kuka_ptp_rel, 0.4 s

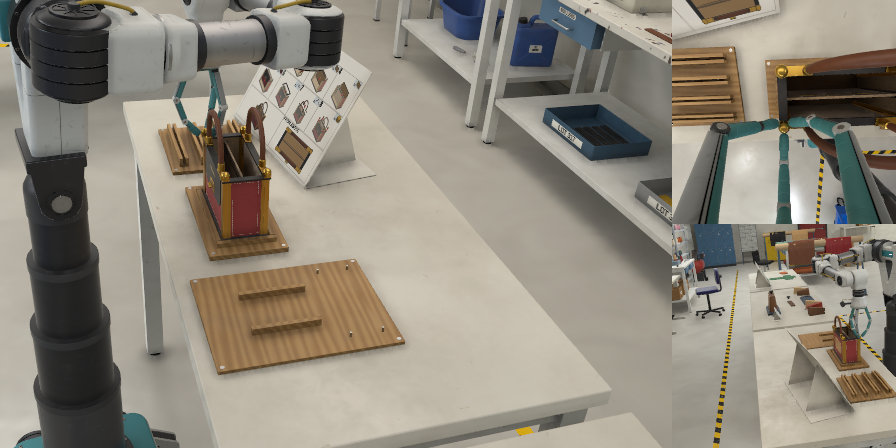R joints 86 -7 -95 87 -94 86 44, 338 228 160, 0 0 -100, -63 -77 0, 18, tips 0 -15 198, 14 6 199, -13 7 199. Torso joints 481. Base. Camera -138 -1256 909, 41 75 -53, 90 -43 8

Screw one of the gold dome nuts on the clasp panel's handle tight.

PTP_REL {A1 0.88, A2 -0.08, A3 -0.81, A4 0.19, A5 0.71, A6 -0.78, A7 -42.94}
GRIP(26.7)
SET_thumb({thumb_x 0.0, thumb_y -2.5, thumb_z 0.1})
SET_index({index_x 2.3, index_y 1.8, index_z 0.0})
SET_middle({middle_x -3.1, middle_y 1.4, middle_z 0.0})
